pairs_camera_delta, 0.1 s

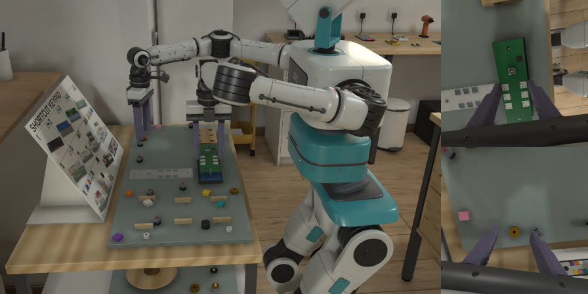R -267 -53 1553, -1 90 43, -18 42 -89, 66. L -36 22 1355, -1 91 42, 100 -3 8, 57. Base. Camera 653, 1 -91 -42

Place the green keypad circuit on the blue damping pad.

R: position x=+0 y=+0 z=+0 | L: position x=+0 y=+1 z=-1 rotation rx=+0.1 ry=+0.0 rz=+0.0 grip=-6
